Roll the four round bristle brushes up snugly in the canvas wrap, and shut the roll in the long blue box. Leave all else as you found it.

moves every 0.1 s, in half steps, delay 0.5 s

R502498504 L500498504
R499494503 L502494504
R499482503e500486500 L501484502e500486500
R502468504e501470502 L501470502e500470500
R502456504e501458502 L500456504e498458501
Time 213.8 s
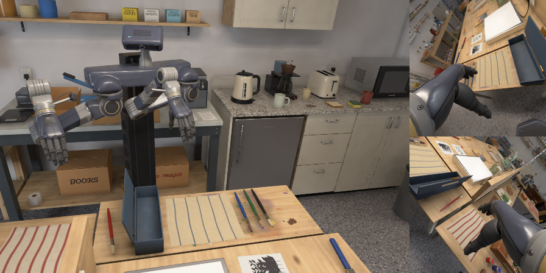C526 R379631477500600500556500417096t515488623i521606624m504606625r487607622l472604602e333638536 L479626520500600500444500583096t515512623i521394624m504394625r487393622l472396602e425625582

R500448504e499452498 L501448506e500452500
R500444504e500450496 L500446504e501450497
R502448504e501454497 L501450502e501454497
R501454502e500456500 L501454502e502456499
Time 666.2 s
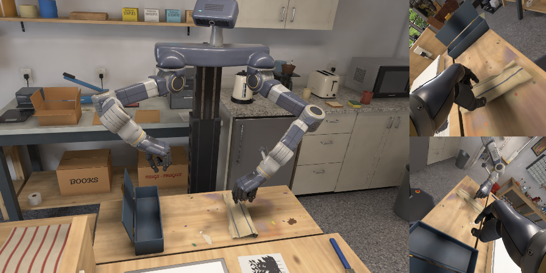C526 R468634464509600502598491520004t515533625i516561625m506544574r490540566l479539559e409599522 L546676477500600500598500519027t515482624i515424625m506456574r490460566l479461560e620612538

L502524504
L502528504
L501528502
L501528502
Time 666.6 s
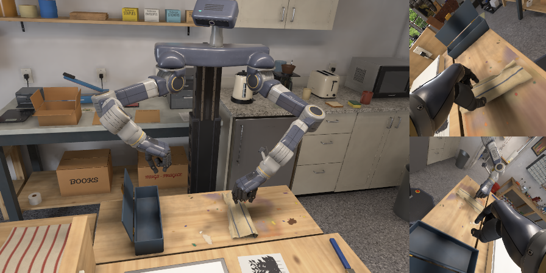C526 R468635463509600502598491520005t515532625i516561625m506544574r490540566l478539560e409599522 L546676477500600500598500519027t515482624i515424625m506456574r490460566l479461560e620612538

L504526503t500499500
L502518504t501495500i501505500m500500499r500500499l500500499
L502510504t500497500i500503500m500500501r499500500l501500500
L503504501t500497500i500503500m499500500
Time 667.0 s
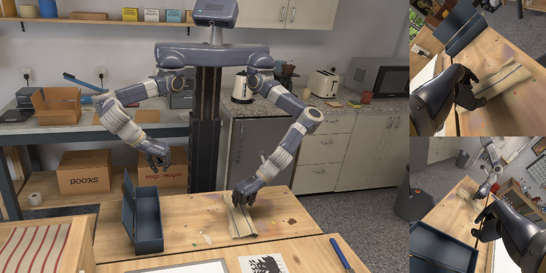C526 R468635463509600502598491520005t515532625i516561625m506544574r490540566l478539560e409599522 L546681477500600500598500519027t515482624i515424625m506456574r490460566l479461560e619614539

L503504501t500493499i500506499m500500498r500499498l500500498
Lt500499500i500502500m500500499r501500500l500501500
Lt500495499i500506499r500500499l500500499
L502500504t501492499i501509499m500500497r500500497l501500498
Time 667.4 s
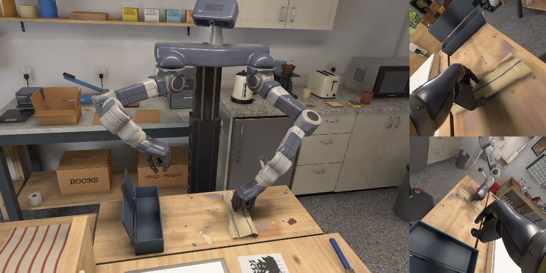C526 R468635463509600502598491520005t515532625i516561625m506544574r490540566l478539560e409599522 L546686477500600500598500519023t515480624i515426625m506456574r490460566l479461559e617618539

Lr500500497
Lt501493499i501507499r500500497l501499497
Lt500495499i500505499m500500497r500500497l501500498
Lt500495499i500505499m500500497l500500498
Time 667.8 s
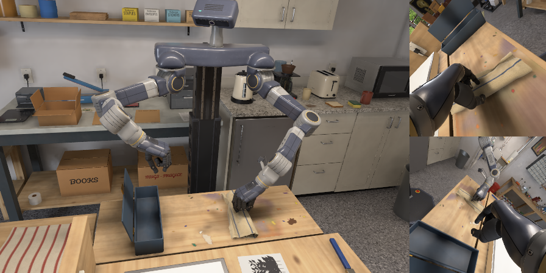C526 R468635463509600502598491520005t515532625i516561625m506544574r490540566l478539560e409599522 L546687477500600500598500519017t515476624i515430625m506457573r490460565l479461559e617618540

Li500505499m500500497r500500497l500500498
Lt500495499m500500497r500499497l500500498
Li501506499m500500497l500499498
Lt500495499r500499498l500499498
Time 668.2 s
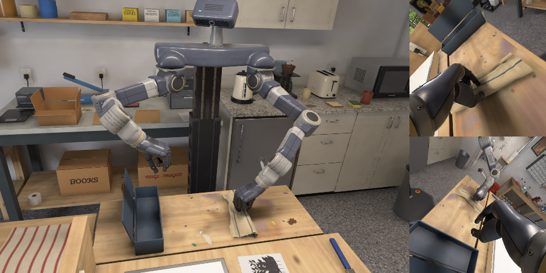C526 R468635463509600502598491520005t515532625i516561625m506544574r490540566l478539560e409599522 L547687477500600500598500519005t516467623i516439624m506457569r490460561l479460556e617618540

Lt500495499m500499498
Lt500494499i501507498r499499499l500499499
L502492504r499499499l500499499
L502486504m500499499
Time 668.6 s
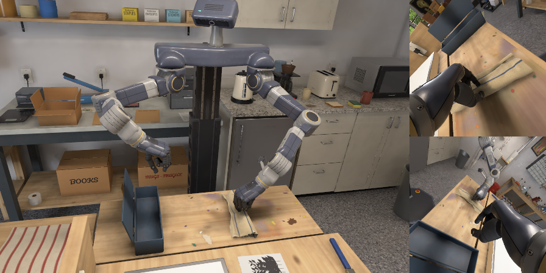C526 R468635463509600502598491520005t515532625i516561625m506544574r490540566l478539560e409599522 L546687477500600500598500519003t516466623i516439624m506456565r490459558l479460553e617618540

L501482502t500494499r500499499e503486494
L501478502t500496499i500504499
L501470502r500499499
L501464502
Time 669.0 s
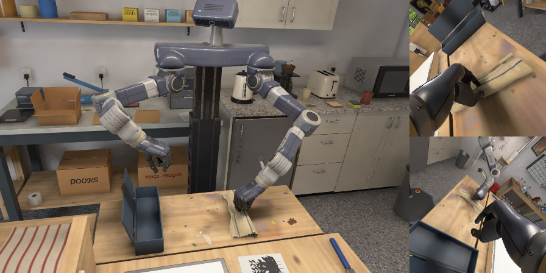C526 R468635463509600502598491520005t515532625i516561625m506544574r490540566l478539560e409599522 L546687477500600500598500519003t516466623i516440624m506456563r490459557l478459552e617618540

L501460502t501496499i501504499
L500458504
L501456502
L501460502e505476493
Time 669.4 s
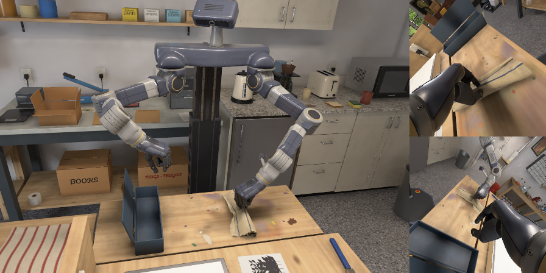C526 R468635463509600502598491520005t515532625i516561625m506544574r490540566l478539560e409599522 L547682477500600500598500519000t515461622i517445623m506455562r490458556l478458551e619615539

L501476502
Li500504499
hold
Lt500496499
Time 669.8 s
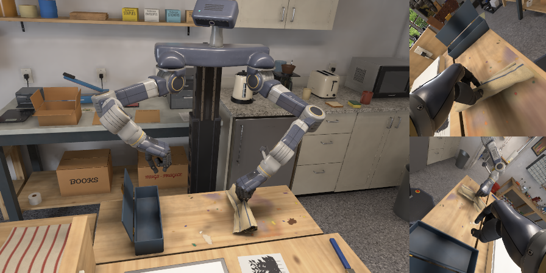C526 R468635463509600502598491520005t515532625i516561625m506544574r490540566l478539560e409599522 L547673477500600500598500519000t516461623i517446623m506455562r490457556l478458551e621611539

Lt500495499
Li501504499
Li501505499
Lt501495498
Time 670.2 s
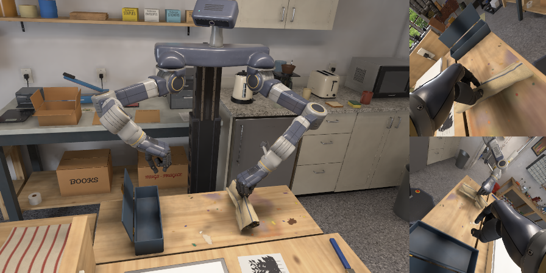C526 R468635463509600502598491520005t515532625i516561625m506544574r490540566l478539560e409599522 L547670477500600500598500519000t516461623i517446624m506455562r490457556l478458551e621609538

Lt501494498i501506498
hold
hold
hold
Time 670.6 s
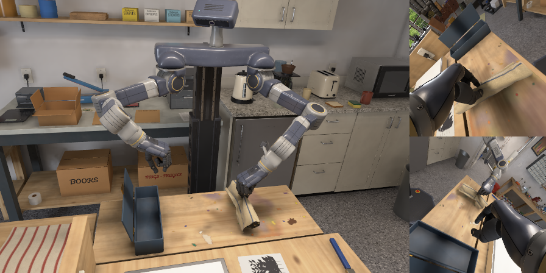C526 R468635463509600502598491520005t515532625i516561625m506544574r490540566l478539560e409599522 L547670477500600500598500519000t515460623i517445624m506455562r490457556l478458551e621609538

hold
hold
hold
hold
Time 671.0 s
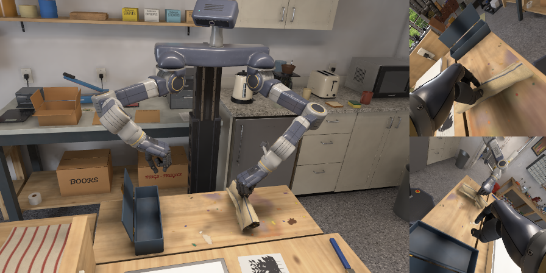C526 R468635463509600502598491520005t515532625i516561625m506544574r490540566l478539560e409599522 L547670477500600500598500519000t515461623i517446624m506455562r490457556l478458551e621609538

B500499500
B500493500
B500481500
L496496502 B500467500
L489496501 B500456500
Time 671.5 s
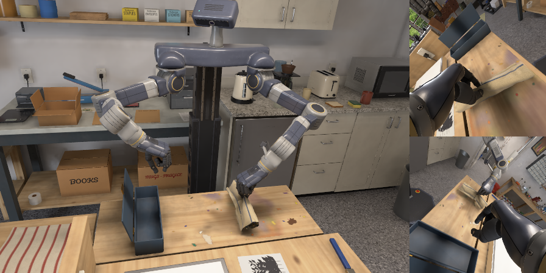C526 R468635463509600502598491520005t515532625i516561625m506544574r490540566l478539560e409599522 L547670477500600500598500519000t515461623i517446624m506455562r490457556l478458551e621609538

B500449500
B500446499
B500447500
B500453500
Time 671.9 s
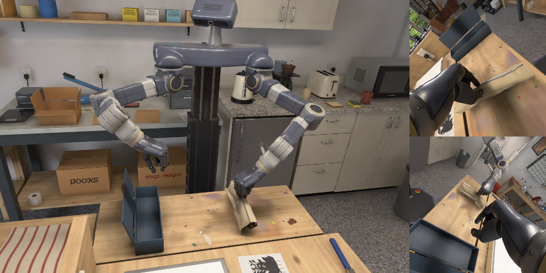C526 R463634462508600502598492520005t515532625i516561625m506544574r490540566l478539560e401599521 L541670476499600500598501519000t515461623i517446624m506455562r490457556l478458551e614609537

B500461500
B500472500
B500486500
hold
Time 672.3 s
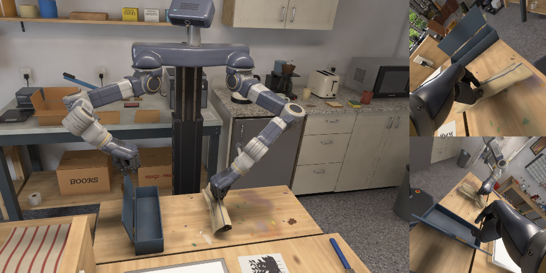C526 R437635457509600502598491520005t515532625i516561625m506544574r490540566l478539560e379599517 L516670471500600500598500519000t515461623i517446624m506455562r490457556l478458551e591609532

hold
hold
hold
hold
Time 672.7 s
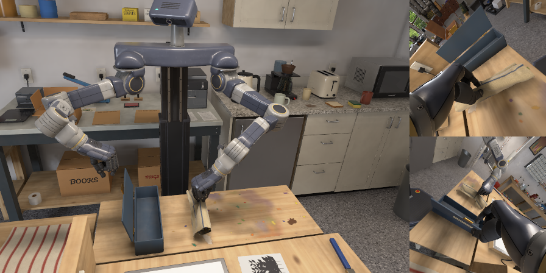C526 R425635455509600502597491520005t515532625i516561625m506544574r490540566l478539560e367599514 L504670468500600500598500519000t515461623i517446624m506455562r490457556l478458551e580609530

hold
hold
hold
hold
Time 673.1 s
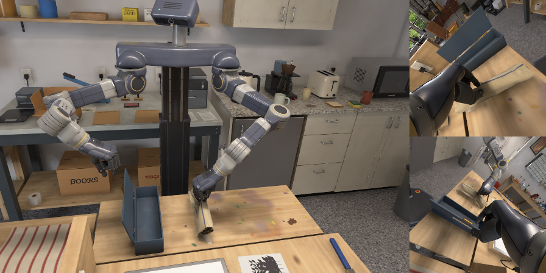C526 R427635455508600502598492520005t515532625i516561625m506544574r490540566l478539560e367599514 L505670469499600500598501519000t515461623i517446624m506455562r490457556l478458551e579609530

hold
hold
hold
hold
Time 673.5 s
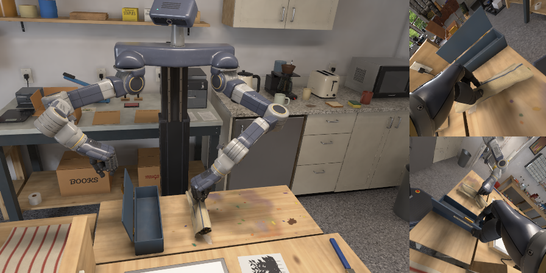C526 R425635455509600502598491520005t515532625i516561625m506544574r490540566l478539560e366599514 L504670468500600500598500519000t515461623i517446624m506455562r490457556l478458551e579609530

hold
hold
hold
hold
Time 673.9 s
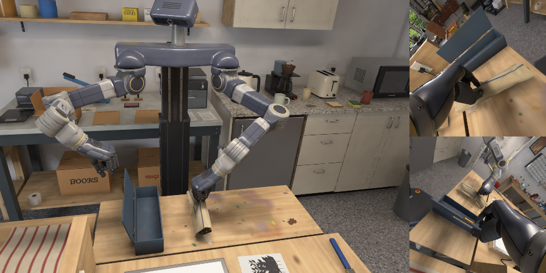C526 R426635455509600502598491520005t515532625i516561625m506544574r490540566l478539560e366599514 L504670469500600500598500519000t515461623i517446624m506455562r490457556l478458551e579609530

hold
hold
hold
hold
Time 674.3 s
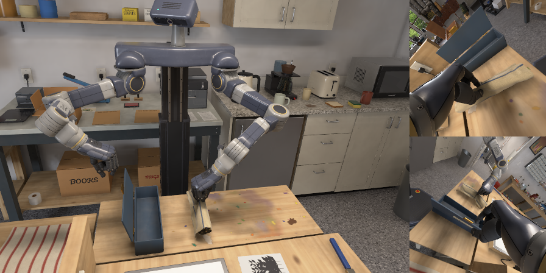C526 R426635455509600502598491520005t515532625i516561625m506544574r490540566l478539560e366599514 L504670469500600500598500519000t515461623i517446624m506455562r490457556l478458551e579609530

L496496502
L475490500500498500500
L452484498500496500500
L438480499
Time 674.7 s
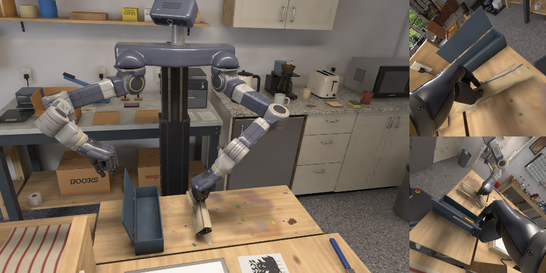C526 R426635455509600502598491520005t515532625i516561625m506544574r490540566l478539560e366599514 L504670469500600500598500519000t515461623i517446624m506455562r490457556l478458551e579609530

L438480499500496500500e470484468
L442482497498496501500e470482468
L446484497
L451488497500498500500
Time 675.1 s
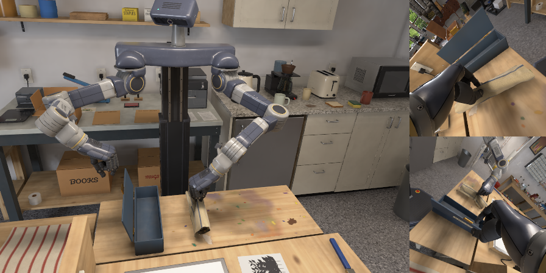C526 R426635455509600502598491520005t515532625i516561625m506544574r490540566l478539560e366599514 L501669468500600500598500520000t515461623i517446624m506455562r490457556l478458551e578609529

L454492495500498500500
L457496496
L461498495
L464498496e470494482
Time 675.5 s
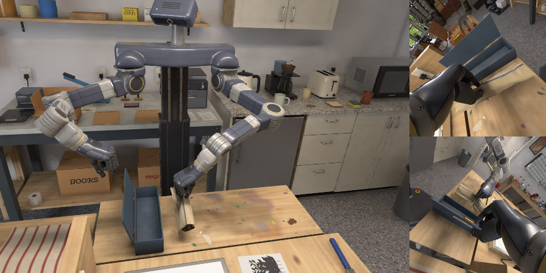C526 R426635455509600502598491520005t515532625i516561625m506544574r490540566l478539560e366599514 L486665467500600500598500522000t515461623i517446624m506455562r490457556l478458551e570605520

L465498494
L463498495
L464498496
L464500496
